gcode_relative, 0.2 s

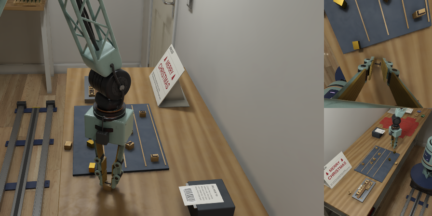R 527 -156 38, -1 0 -100, 26 -96 0, 25. Base. Camera -185 -690 820, 77 40 -51, 50 -86 7

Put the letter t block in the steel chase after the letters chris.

G91 G1 X0.1 Y0.0 Z1.8 A0.0 B0.0 C0.0 S17.5
